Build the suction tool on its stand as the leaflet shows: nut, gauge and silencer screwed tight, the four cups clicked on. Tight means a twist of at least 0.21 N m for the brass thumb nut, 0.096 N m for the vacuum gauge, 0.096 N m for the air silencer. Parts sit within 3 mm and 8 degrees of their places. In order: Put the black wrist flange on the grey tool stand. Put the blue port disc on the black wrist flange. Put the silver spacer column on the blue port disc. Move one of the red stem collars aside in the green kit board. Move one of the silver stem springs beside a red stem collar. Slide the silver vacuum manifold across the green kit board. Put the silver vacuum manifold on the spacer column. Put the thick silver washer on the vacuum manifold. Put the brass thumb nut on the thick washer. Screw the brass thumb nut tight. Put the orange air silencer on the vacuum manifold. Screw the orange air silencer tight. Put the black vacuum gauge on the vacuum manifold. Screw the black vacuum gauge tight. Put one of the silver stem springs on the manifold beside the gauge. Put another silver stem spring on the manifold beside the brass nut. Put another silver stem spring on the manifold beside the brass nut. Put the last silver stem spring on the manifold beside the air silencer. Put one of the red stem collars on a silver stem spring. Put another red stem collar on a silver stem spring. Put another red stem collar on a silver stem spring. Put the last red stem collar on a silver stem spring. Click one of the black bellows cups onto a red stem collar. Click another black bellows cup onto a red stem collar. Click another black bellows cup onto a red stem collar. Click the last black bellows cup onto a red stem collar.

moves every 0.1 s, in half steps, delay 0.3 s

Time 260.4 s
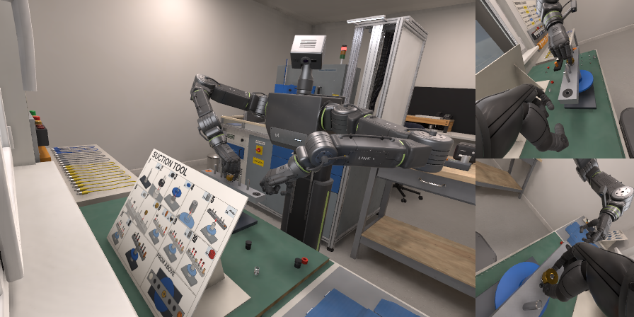C516 R498574458500600501581500442014t512521604i513558605m506537554r492534549l482534544e461500535 L533572420505596526597501477017t514481590i514440592m505463562r492466555l482467550e626528409

Rt501496500m500500505r500500502
Rt501498500m500500505r500501504
Rm500500505l500500501
Rm500500504r500500503l501498503
Rr500499502
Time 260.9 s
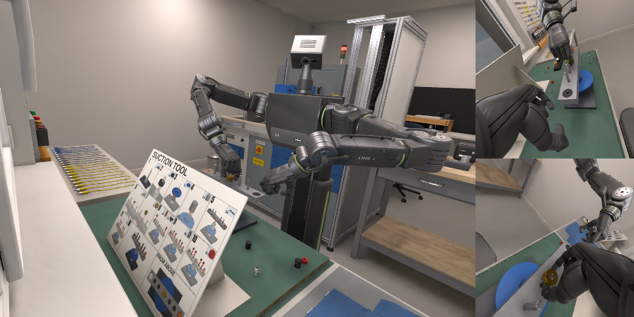C516 R498574458500600501581500442020t512516604i513562606m506536557r491534550l482534545e461500535 L533572420505596526597501477017t514481590i514440592m505463562r492466555l482467550e626528409

R499500502500494500500r500500502l501499503
R499500502500464500500
R499500502500430500500r500500501
R499500502500404500500l500500501e513556445
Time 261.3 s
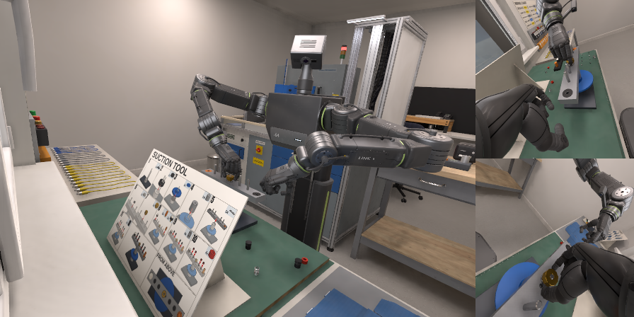C516 R498574458500600501581500442021t512516604i513562606m505536562r491534554l482532548e461500535 L533572420505596526597501477017t514481590i514440592m505463562r492466555l482467550e626528409

R499498502500392500500
R501498502500390500500e534536420
R503498503501394498500e543518420
R503498505501424498500
